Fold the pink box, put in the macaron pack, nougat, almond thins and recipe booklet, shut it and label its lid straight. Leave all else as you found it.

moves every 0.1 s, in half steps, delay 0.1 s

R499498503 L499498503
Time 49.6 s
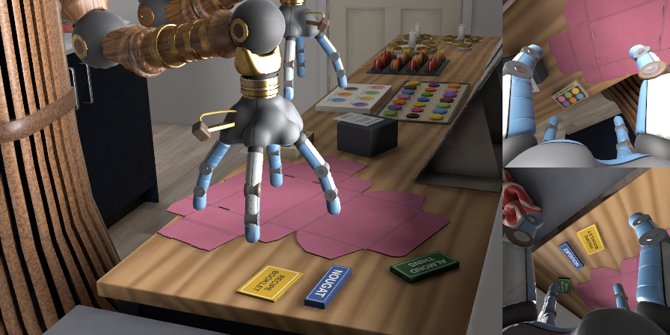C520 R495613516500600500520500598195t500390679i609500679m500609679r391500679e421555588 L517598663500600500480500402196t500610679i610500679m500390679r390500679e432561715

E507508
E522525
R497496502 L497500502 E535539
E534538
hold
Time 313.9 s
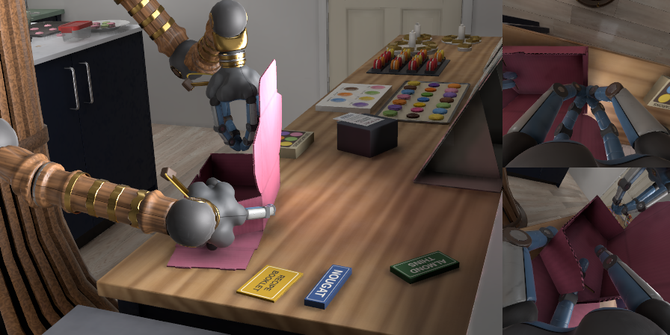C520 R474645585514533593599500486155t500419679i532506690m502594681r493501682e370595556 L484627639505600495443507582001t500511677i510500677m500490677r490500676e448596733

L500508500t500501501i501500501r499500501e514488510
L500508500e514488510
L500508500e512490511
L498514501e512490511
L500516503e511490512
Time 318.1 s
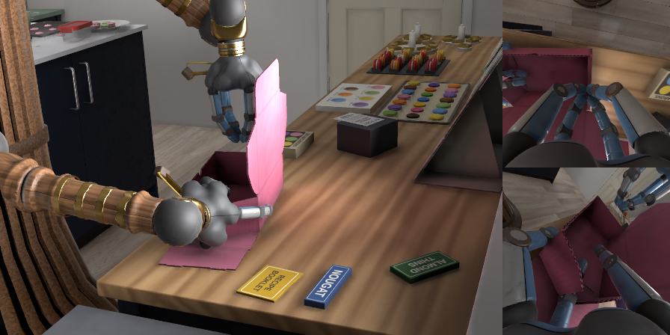C520 R472644585521532592598499478155t500420679i532506690m500595680r490500683e364599560 L484621637504600493450508586007t500514679i513500679m499487679r486500679e468576742

R480502509507520503500 L512496486489520505500
R479502512507522503500 L509496481489520505500
R479502512508522504500 L508494477489520505500
R479504512508522504500 L505494472489522505500
R479504512507522503500 L503496469489522505500
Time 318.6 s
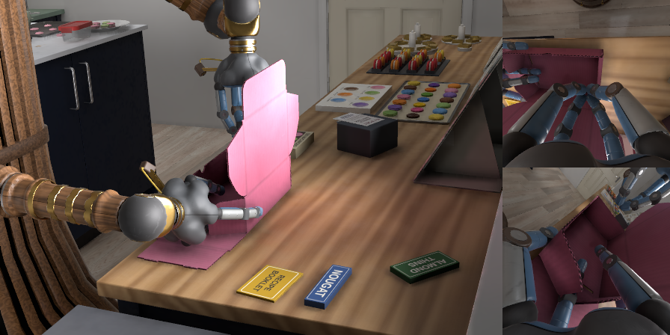C520 R468644587537532587592499461155t500420679i532506690m499595680r489500683e351609573 L487619631497599484467514593007t500514679i513500679m500487679r486500679e472571744

R479504512507522503500 L497498468489520505500
R482506513507522503500 L491498470490520507500
R485504513507520503500 L485498469490520507500
R486504512507518503500 L484498467490516507500e503498481
R488504511507516503500 L481498467490514507500
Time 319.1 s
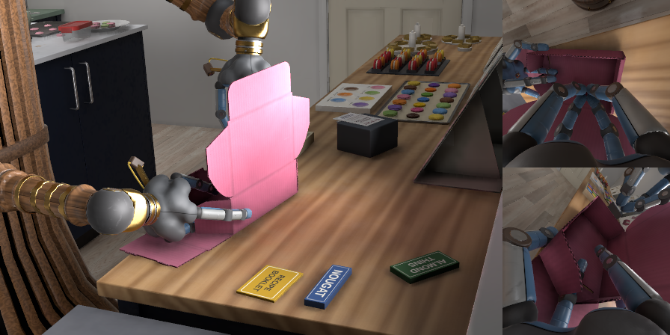C520 R465644590553532578583499444155t500420679i532506690m500595680r489500683e344616595 L485619622487596476484522596007t500514679i513500679m500487679r486500679e473570739

R488504511507512503500 L481498469491512509500
R490504507507510503500 L480500475493508507500
L482500481495504503500
R495504503508504501500 L488500489496502501500
L495498496
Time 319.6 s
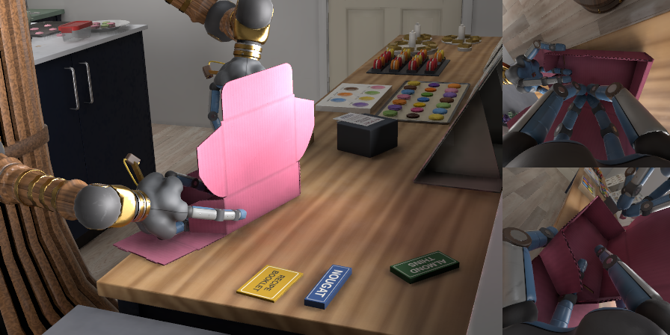C520 R463644591559533574578500438155t500420679i532506690m501595680r489501683e344617609 L480618614479594472491527596007t500514679i513500679m500487679r486500679e473571734

L497498500500500500500
hold
hold
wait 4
Rt500487500m500506500r500499500
Rt500489500r499500500
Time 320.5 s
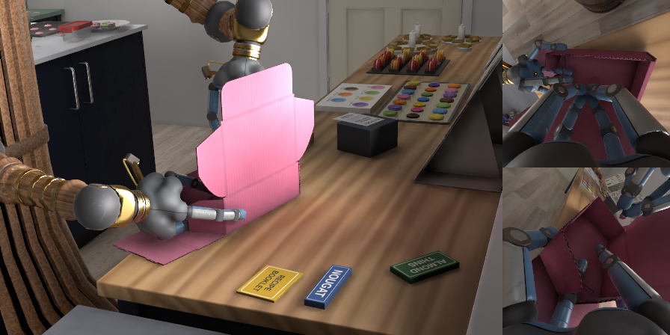C520 R463644591559533574578500437156t500420679i532506690m501595680r489501683e344617609 L479618614479594471491527596007t500514679i513500679m500487679r486500679e473571734

Rt500487500m500506500r499500500
Rt500490500m500507499r498500501
R500502503m500507499
Rt500493500m500507499
Rt500493500m500506499
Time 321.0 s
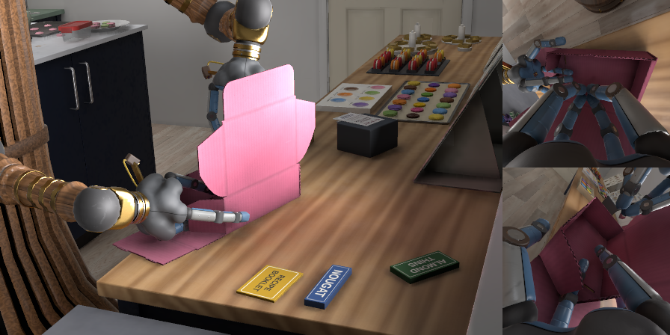C520 R463644591559532574578502437184t500402679i532506690m501606680r492502682e344617609 L479618614479594472491527596007t500514679i513500679m500487679r486500679e473571734

Rt500493500m500505499
Rt500492499
Rt500492498
Rt500491498
Rt500492498
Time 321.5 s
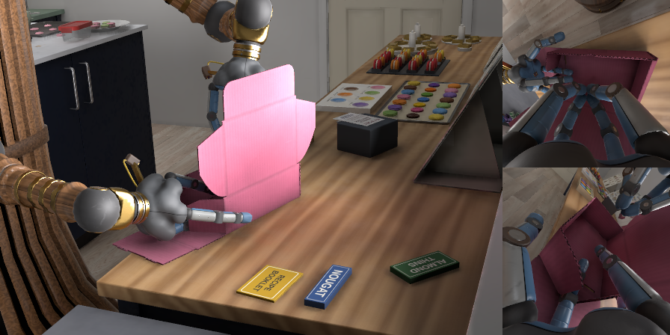C520 R463644591559531574578502437195t500390678i532506690m501612679r492502682e344617609 L479618614479594472491527596007t500514679i513500679m500487679r486500679e473571734

R498498501t500493498
R498488497t500492497
R494476487
R482478471t500497499
R466486458t500501500m500501499
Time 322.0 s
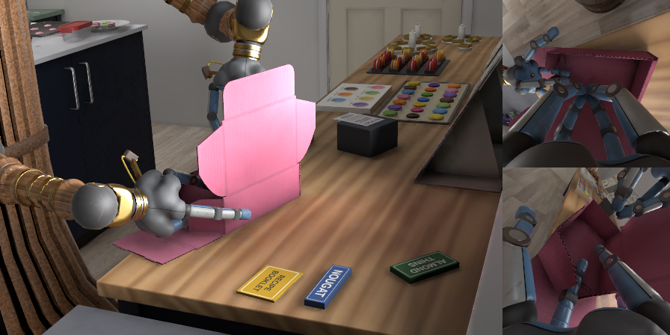C520 R462641589560531574577502437195t500377674i532506690m501612679r490501683e344617608 L480618614479594471491527596007t500514679i513500679m500487679r486500679e473571734

R452490448t500502501m499502499
R443492442m499502498
R443486440
R446478440m500501499
R454476449497498500500
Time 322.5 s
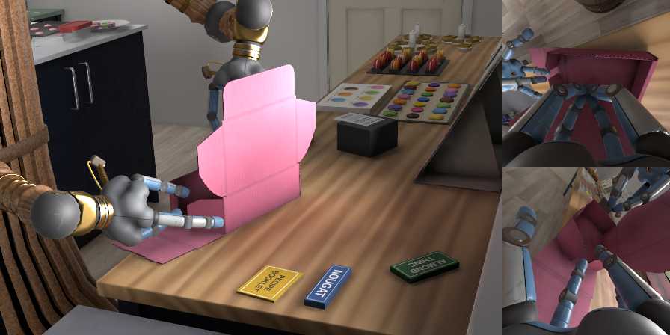C520 R448638573560530574577502436195t500379675i532506690m500614677r490501683e342617605 L479618614479594471491527596007t500514679i513500679m500487679r486500679e473571734

R463476458492494499500
R468476469484490494500
R471476476477488492500
R475478478473488492500
R480480478473486492500e488494465
